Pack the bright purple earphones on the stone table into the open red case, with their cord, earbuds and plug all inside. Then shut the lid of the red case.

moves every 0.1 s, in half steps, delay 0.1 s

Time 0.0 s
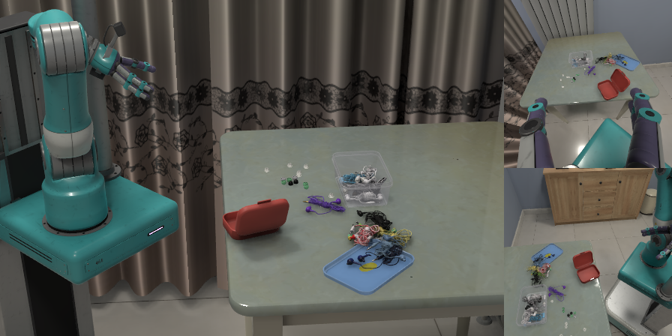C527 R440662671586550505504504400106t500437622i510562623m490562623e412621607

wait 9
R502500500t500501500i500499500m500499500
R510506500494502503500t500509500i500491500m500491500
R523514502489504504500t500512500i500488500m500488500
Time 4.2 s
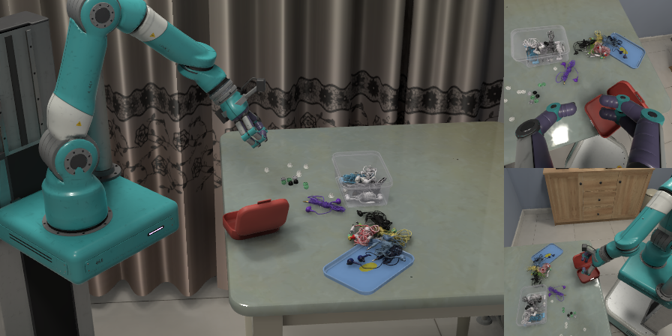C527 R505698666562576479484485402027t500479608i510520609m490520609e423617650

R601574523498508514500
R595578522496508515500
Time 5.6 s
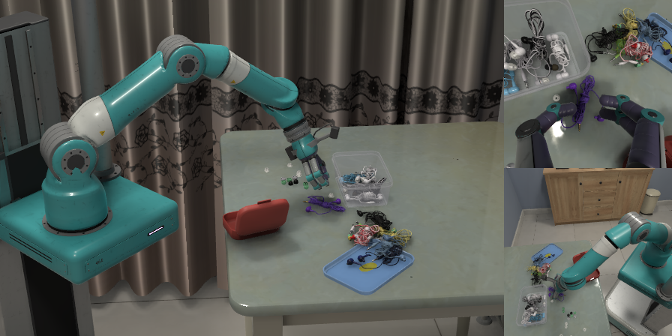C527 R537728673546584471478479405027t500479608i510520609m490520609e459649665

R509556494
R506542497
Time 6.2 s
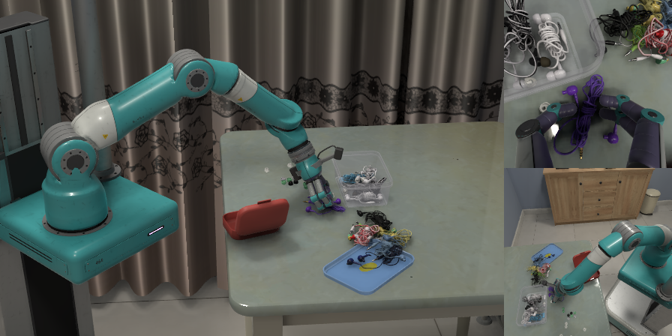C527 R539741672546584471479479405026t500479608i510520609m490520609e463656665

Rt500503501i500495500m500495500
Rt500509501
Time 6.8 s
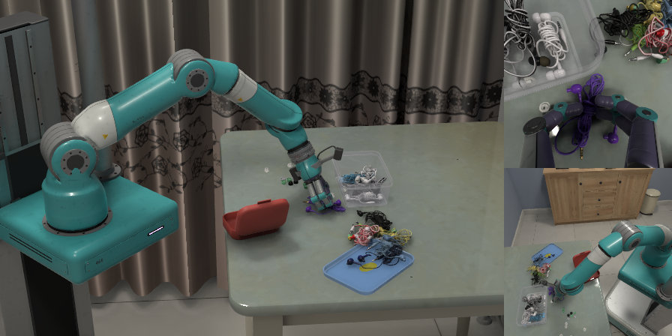C527 R539741672546584472479479404014t500487608i510515609m490515609e463656665

Rt500498500i500499500m500499500
Rt500507495i500493496m500492496
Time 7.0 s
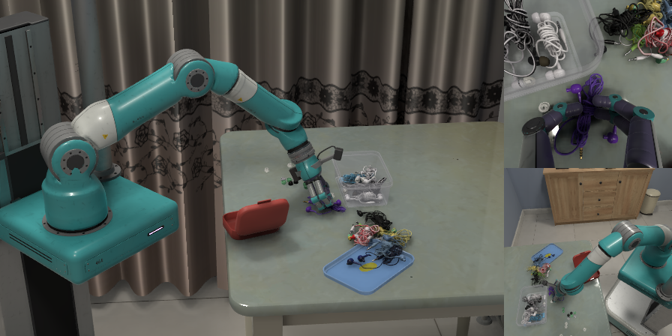C527 R539741672546584471479479405012t500486609i510512609m490513610e463656665

Rt500514490i500488493m500486492
Rt500516489i500487492m500485491
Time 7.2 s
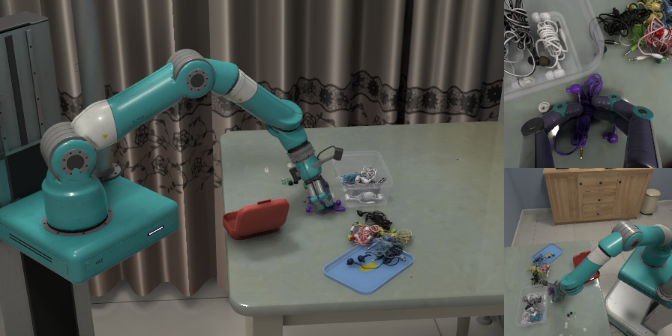C527 R539741672546584471479479405009t500487607i510509608m490512609e463656665

Rt500514491i500491496m500486492
Rt500510494i500495498m500488494
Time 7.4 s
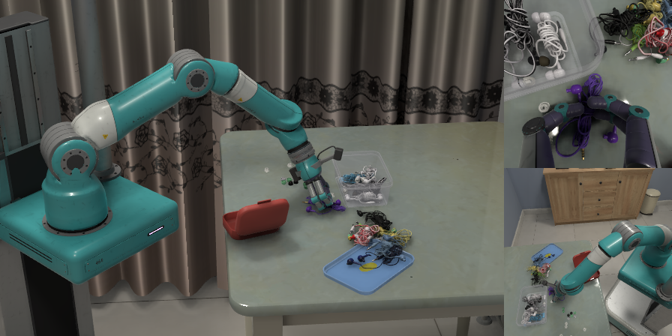C527 R539741672546584471479479405007t500488607i510506606m490512609e463656665

R500498500t500507496i500497499m500491496
R500488500t500505497i500499500m500492497
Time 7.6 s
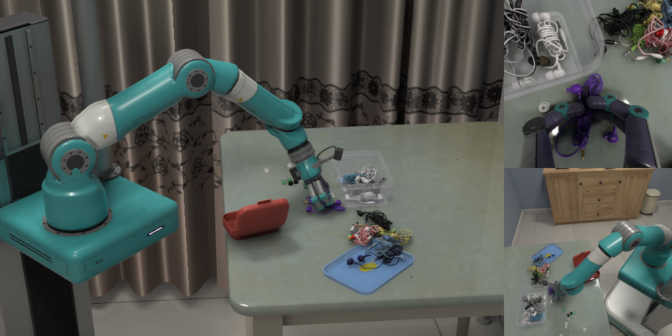C527 R539741672546584471479479405007t500488608i510506607m490512610e463656665

R498476498t500504498i500500501m500493498
R493460495t500503499m500494498
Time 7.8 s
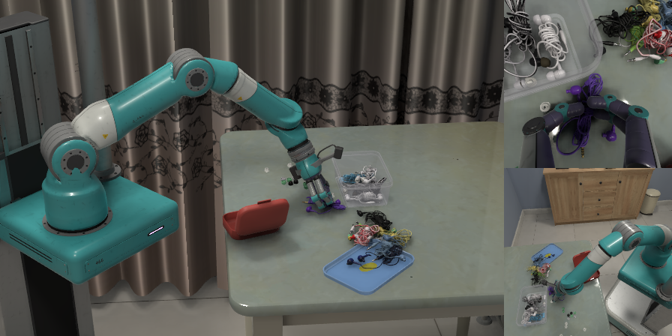C527 R539739672546584471479479405007t500488608i510506607m490512610e463656665

R488446492500498500500t500502499i500501501m500495498
R480436489501490504500
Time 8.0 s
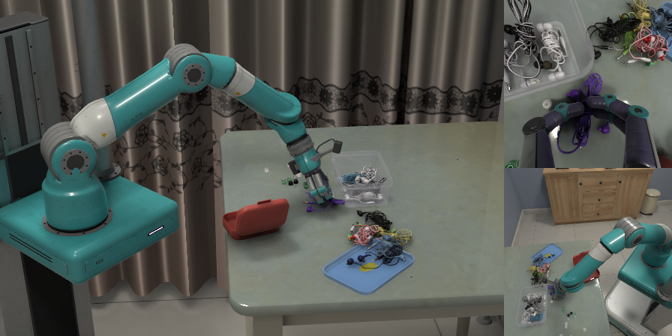C527 R538735671546584472479479404007t500488608i510506607m490512611e462653665

R475434484504480510500
R470444481506468513500t500502499i500502501m500496498
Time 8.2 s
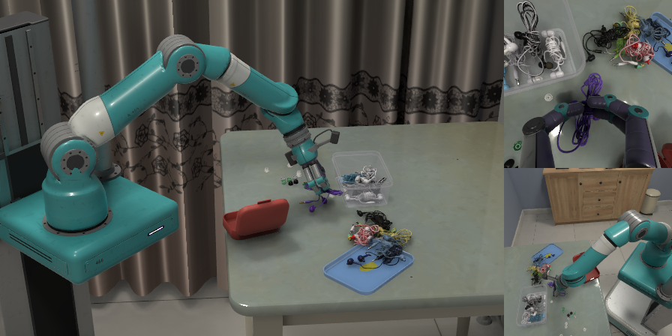C527 R536728670546585474484479404007t500488608i510506607m490512611e459647663

R466456479507460515500t500501499
R460466478504454513500m500497498
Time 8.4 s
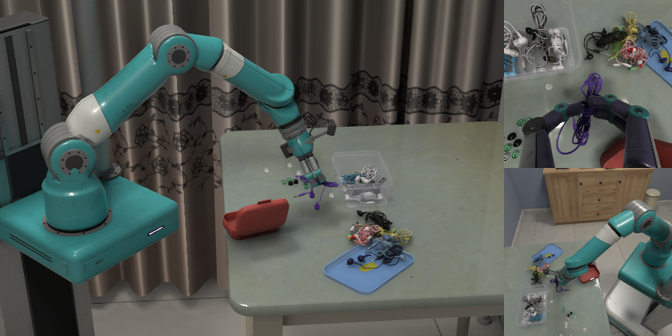C527 R533723668545588482497481402008t500488608i510507608m490512611e456641659

R456474477504454511500i500501501
R454482478503456508500m500497499
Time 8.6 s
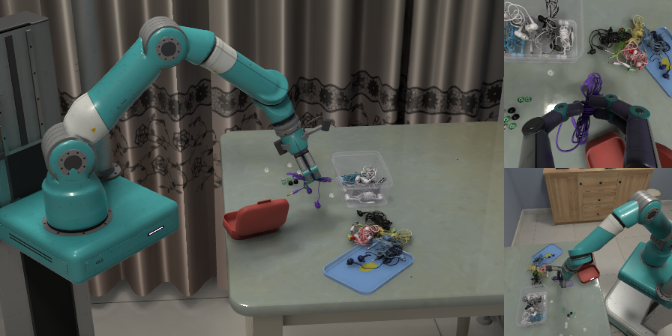C527 R530720667543589488510482402008t500487609i510508608m490512610e452635655

R454488478501456506500
R454494478499458504500
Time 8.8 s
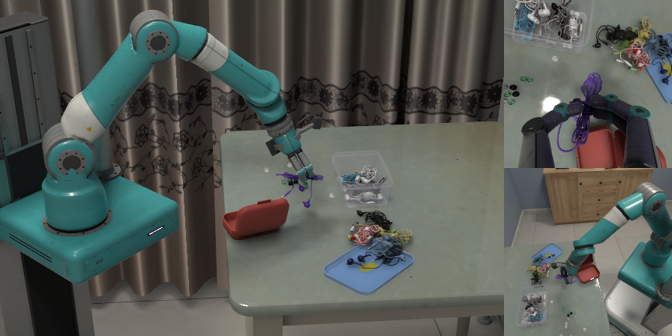C527 R524718664542591498529484406009t500487608i510508609m490512610e448631651

R456500477497460505500
R458502479496462503500
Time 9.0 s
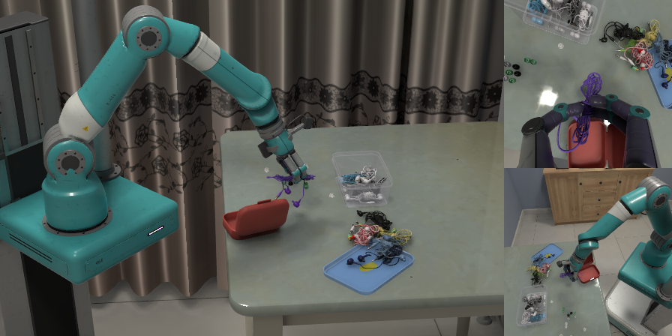C527 R519717662541591504543484411009t500487608i510508609m490512610e444627648

R460502480496464503500
R460500480496464503500
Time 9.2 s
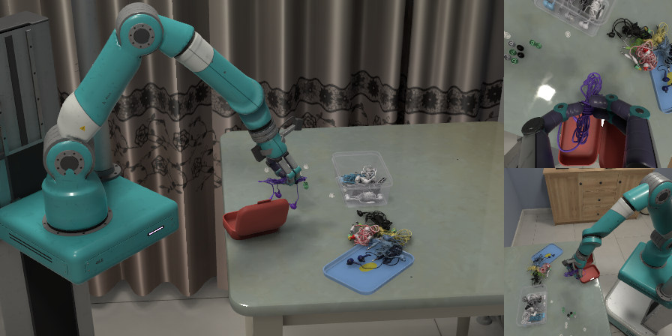C527 R514718660540591508555483418009t500487608i510508609m490512610e442625646

R460500480496464503500
R460500480496464501500
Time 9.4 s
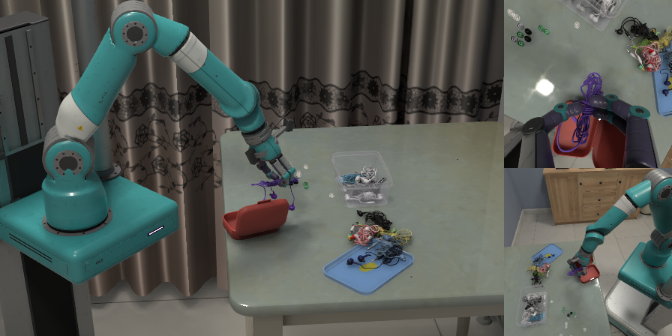C527 R510718658538592512565483426009t500487608i510508609m490512610e439624644

R460502482494464501500
R460502482494466503500
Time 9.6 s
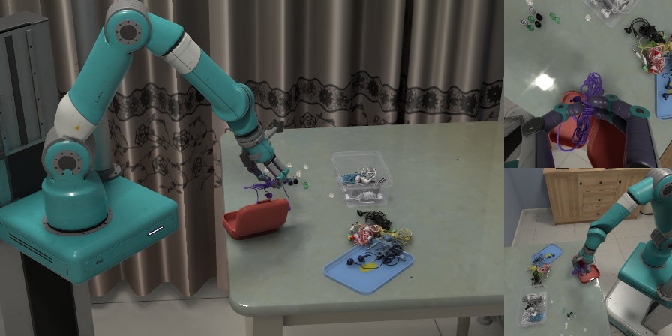C527 R506718656536592515574482435009t500487608i510508609m490512610e437622642

R465502484494468503500
R469500485496478501500
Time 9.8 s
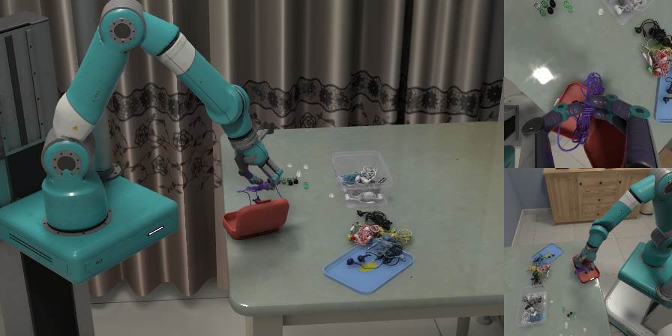C527 R502718654533593517581481444009t500487608i510508609m490512610e435621641

R476500488498488500500
R487500494
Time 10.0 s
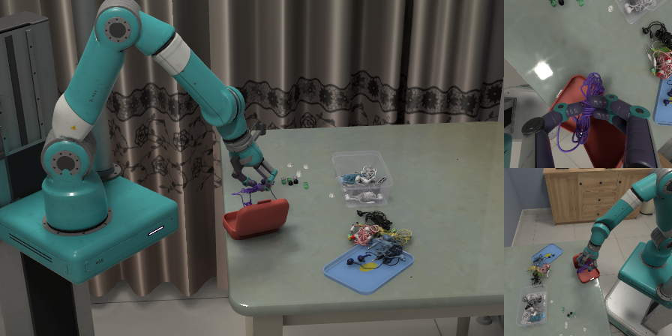C527 R499718653532593518585480450009t500487608i510508609m490512610e433620640

R496502499498498502500
hold
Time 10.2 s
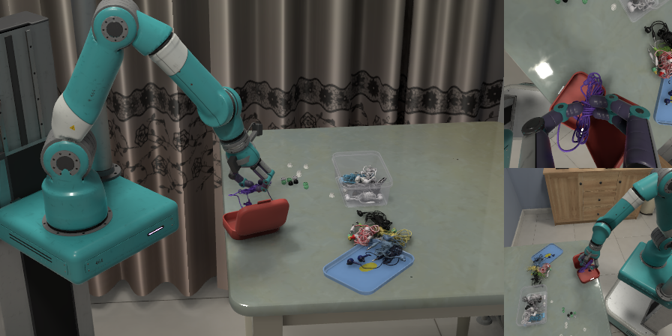C527 R498718653532593519585481451009t500487608i510508609m490512610e432620639

R500500500
hold
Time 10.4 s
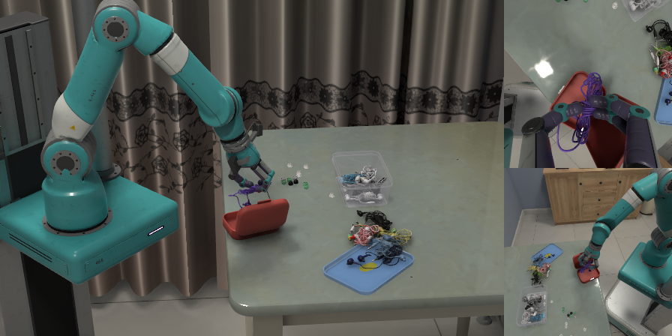C527 R498718653531593518585481452009t500487608i510508609m490512610e432620639

hold
hold
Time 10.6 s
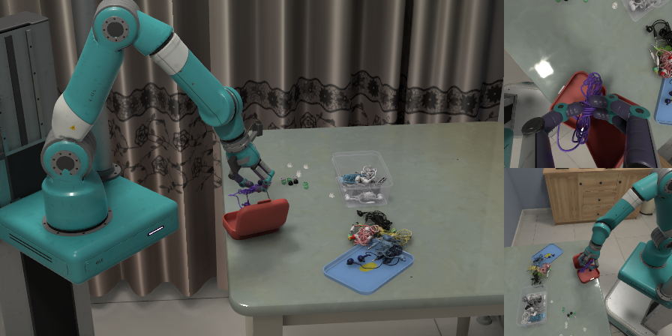C527 R498718653531593518585481452009t500487608i510508609m490512610e432620639

hold
hold
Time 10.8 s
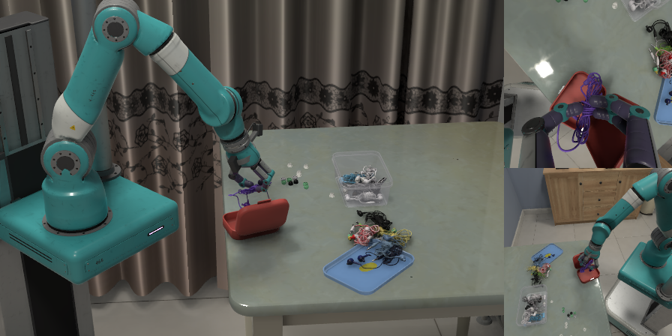C527 R498718653531593518585481452009t500487608i510508609m490512610e432620639

hold
hold
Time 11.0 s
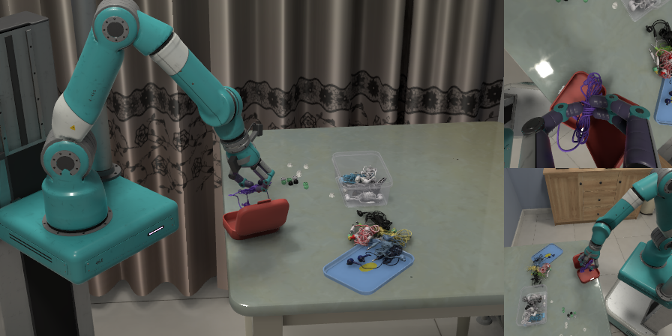C527 R498718653531593518585481452009t500487608i510508609m490512610e432620639

hold
hold
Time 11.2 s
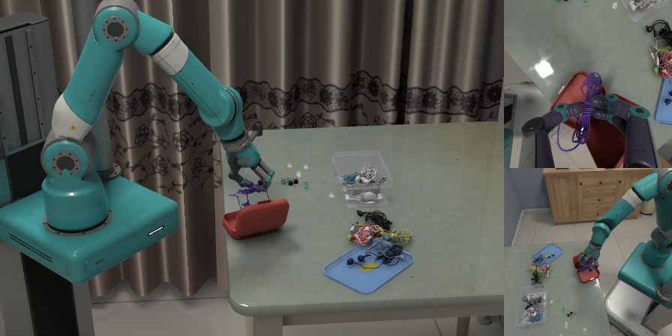C527 R498718653531593518585481452009t500487608i510508609m490512610e432620639

R500502500
R500518498500502500500
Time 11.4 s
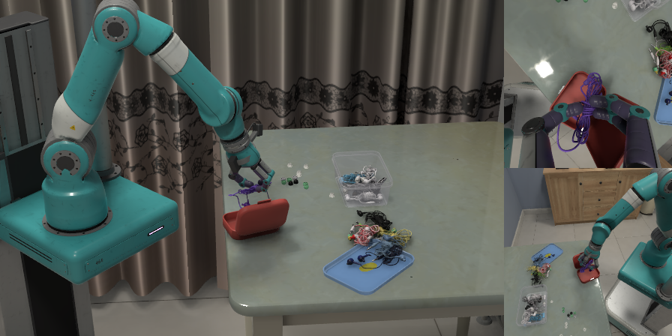C527 R498718653531593518585481452009t500487608i510508609m490512610e432620639

R500536498500504502500
R500544500498500502500
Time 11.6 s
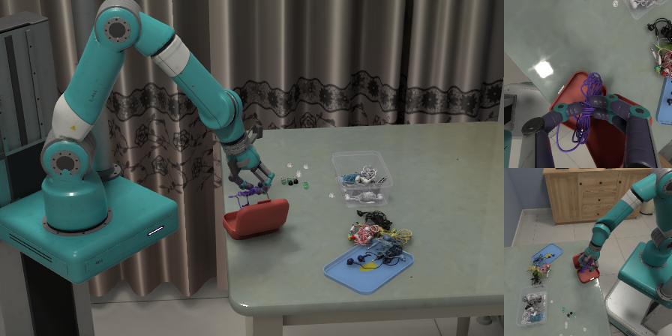C527 R498720652531593518585481451009t500487608i510508609m490512610e433620640

R500544500498492502500
R498538498500482500500
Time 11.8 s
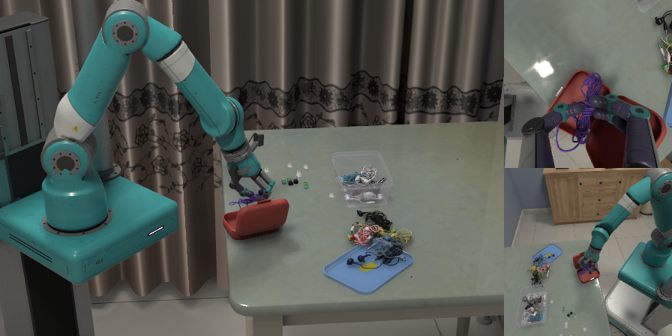C527 R498725653530594518586482452009t500487608i510508609m490512610e437622640

R500532498500474500500
R498530498500466500500
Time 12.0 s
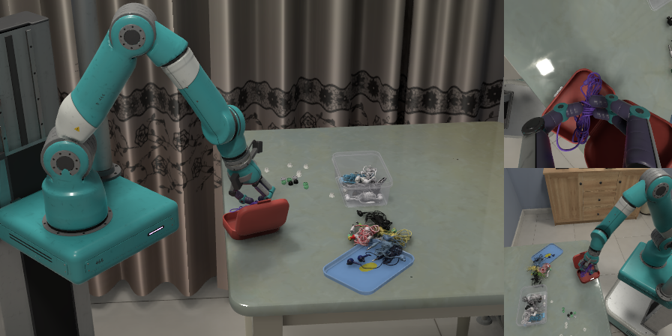C527 R498728653529594519588482456009t500487608i510508609m490512610e440624640

R498530498500464500500
R498532498500470500500
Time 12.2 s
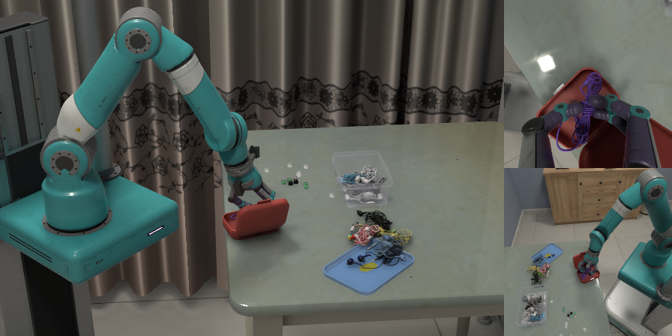C527 R497732652526594523594482470009t500487608i510508609m490512610e443625639

R500534498500478500500
R500528500
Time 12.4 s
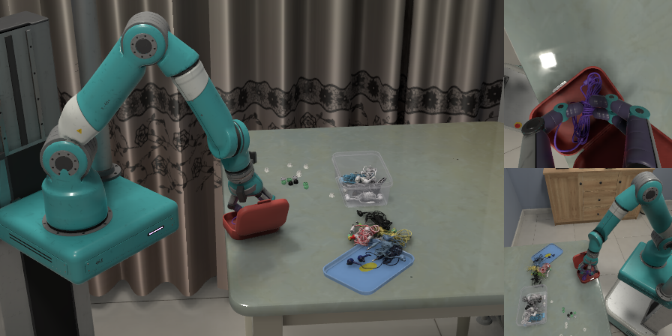C527 R497736652523594526596482479009t500487608i510508609m490512610e446627638

R500520500
hold
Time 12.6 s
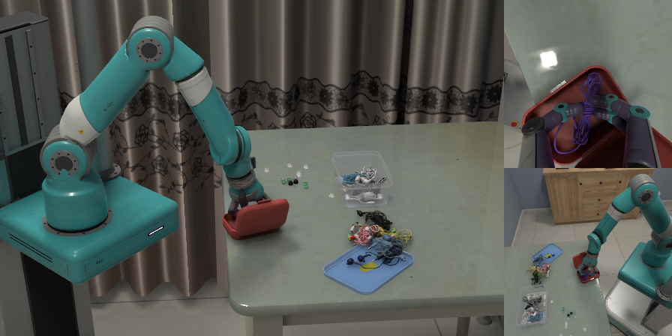C527 R497738652522594527597482482008t500488607i510508609m490512611e448629637

R500508498
R502508500
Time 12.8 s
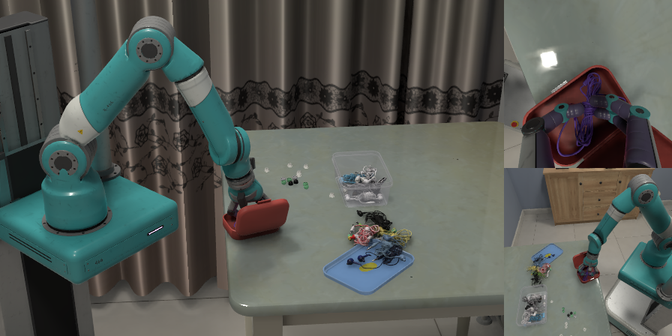C527 R497738652522594527597482482008t500488606i510508609m490513611e449630637

hold
Rt500500502
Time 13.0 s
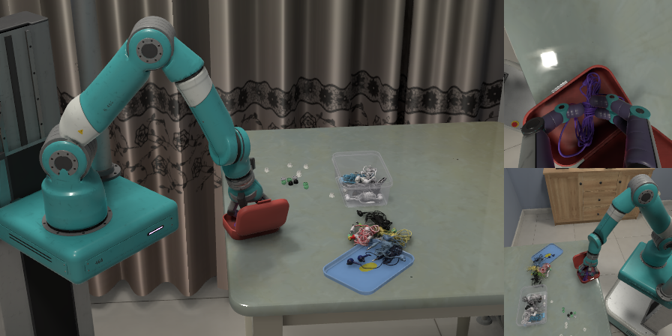C527 R497738652522594526597482482008t500489606i510509609m490514611e449630637

hold
Rm500494497
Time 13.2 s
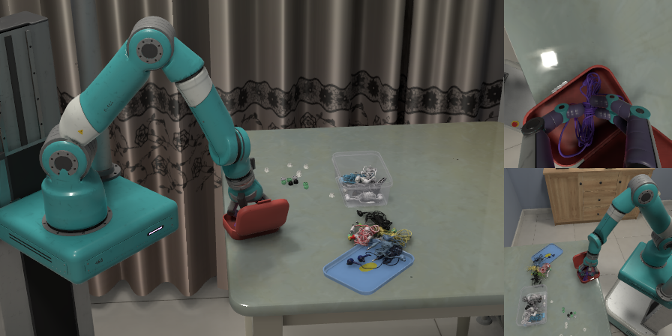C527 R497738652522594526597483482008t500489606i510509609m490514611e449630637

R502506500t500500501m500496498
R502502500m500499500
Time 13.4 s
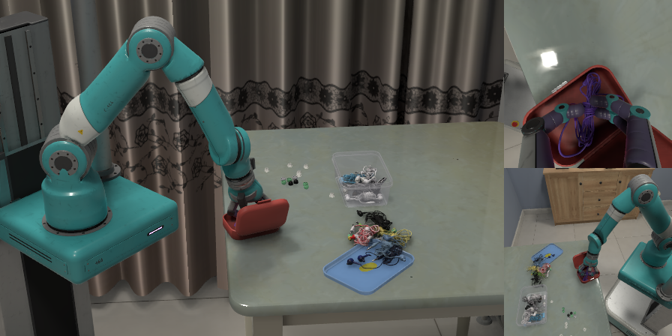C527 R497738652522594526597483482008t500489606i510509609m490514611e449630637

R502498500t500499500i500501500m500501500
R502496500t500497500i500503500m500502500
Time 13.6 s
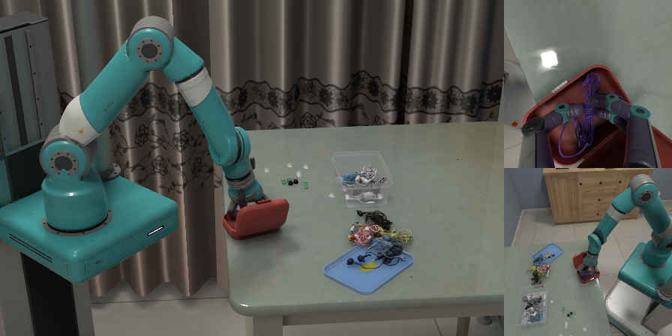C527 R497738652522594526597483482009t500489606i510509609m490514611e449630637

R502494500t500496500i500504500m500504500
R502482500t500496500i500505500m500504500
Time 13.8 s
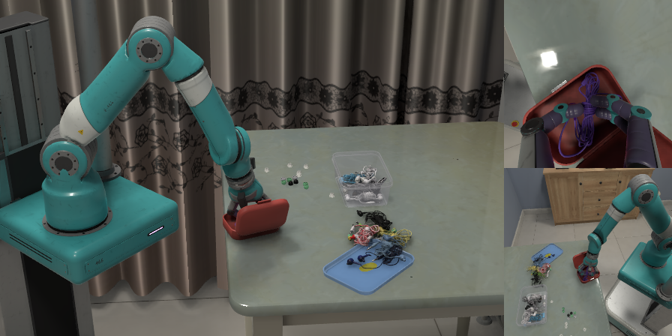C527 R497738652522594526597482482011t500487606i510510609m490515611e448630637

R500468500t500497501i500505500m500502499
R500446500i500504500m500500498
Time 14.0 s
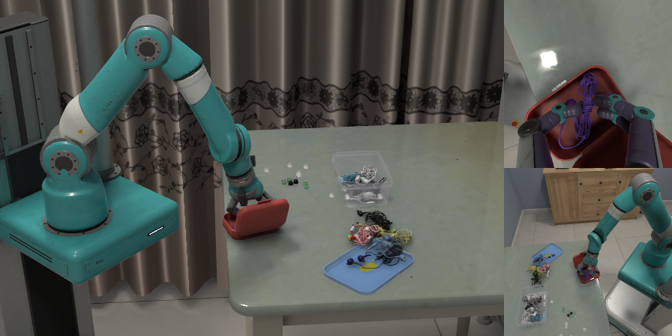C527 R497736652522594526597482482016t500485606i510513609m490518611e447629637

R500426500502500498500t500499502m500499498
R500414498505502495500m500499499
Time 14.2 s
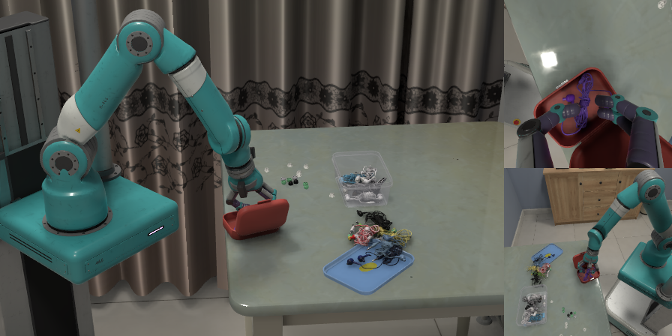C527 R497732652523594526597482482018t500484606i510515609m490518611e444626637

R500414498509502494500
R500432498509502494500
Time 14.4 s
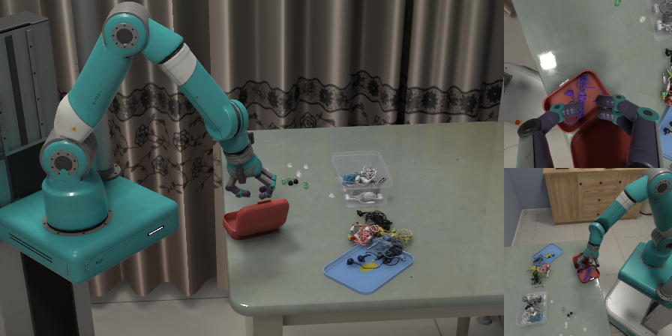C527 R497720652525593528596480480019t500483608i510516609m490517610e438622637

R500456500508502497500
R500478500
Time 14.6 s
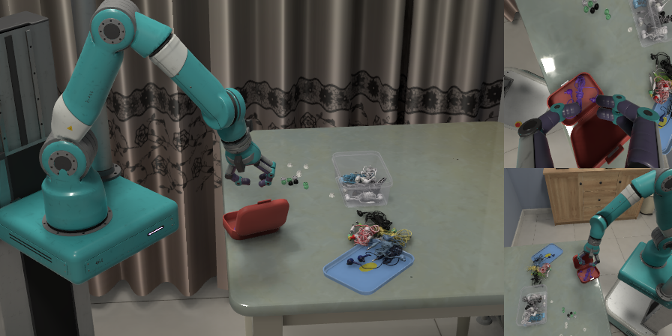C527 R497714652527591531595479479019t500483608i510516609m490517610e432620637

hold
hold
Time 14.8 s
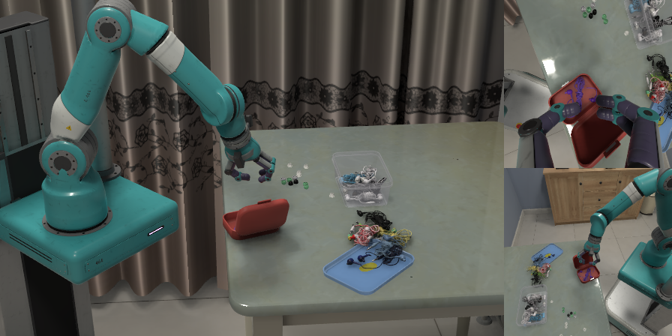C527 R497712652527591532595479479019t500483608i510516609m490517610e430619636

hold
hold
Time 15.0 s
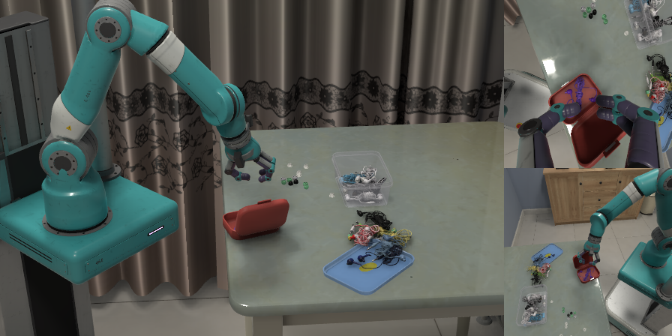C527 R497712652527591532595479479019t500483608i510516609m490517610e430619636

hold
R502500498
